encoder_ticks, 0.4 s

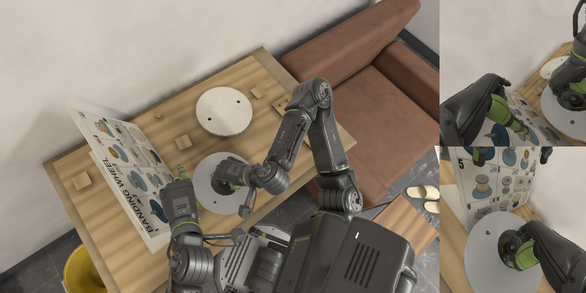R joints 122 44 -89 133 85 -93 93, 370 -124 110, 0 0 -100, 100 -8 0, 19, tips 15 24 124, 15 71 125, 6 45 63, -10 42 56, -22 42 51. L joints 115 37 -79 110 85 -53 38, 451 -24 238, 28 -33 -90, -59 68 -43, 71, tips 15 12 123, 15 -104 124, 6 -43 74, -10 -40 67, -21 -39 60. Torso joints 255. Base. Camera 339 115 904, 11 -40 -91, -90 -44 8
3432,2545,1035,3566,3016,984,3110,19,15,24,124,15,71,125,6,45,63,-10,42,56,-22,42,51,3358,2463,1150,3303,3010,1447,2482,71,15,12,123,15,-104,124,6,-43,74,-10,-40,67,-21,-39,60,255,0,0,2048

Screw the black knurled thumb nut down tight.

3322,2706,1110,3524,3130,1241,2441,21,15,22,124,15,73,125,6,43,70,-10,40,62,-21,40,56,3356,2464,1149,3303,3009,1448,2482,71,16,12,123,15,-106,124,6,-43,74,-10,-40,67,-21,-39,60,256,0,0,2048
